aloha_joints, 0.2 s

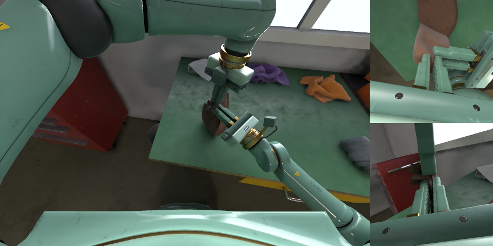R joints 2 40 -27 129 -165 0 -165, 447 -106 935, 73 67 14, 68 -73 -1, 8. L joints 116 -12 -103 66 148 -108 63, 459 -100 966, -9 11 -99, -73 -68 -1, 7. Torso joints 259. Base. Head 0 57. Camera 169 0 1280, 54 0 -84, 0 -100 0
[2.018, -0.215, -1.803, 1.159, 2.577, -1.879, 1.092, 0.06, 0.029, 0.692, -0.466, 2.254, -2.877, 0.006, -2.879, 0.07, 0.259, 0.000, 0.000, 0.000, 0.001, 0.999]

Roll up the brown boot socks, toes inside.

[2.018, -0.212, -1.803, 1.163, 2.577, -1.877, 1.093, 0.03, 0.030, 0.690, -0.464, 2.255, -2.877, 0.009, -2.880, 0.05, 0.259, 0.000, 0.000, 0.000, 0.004, 0.997]
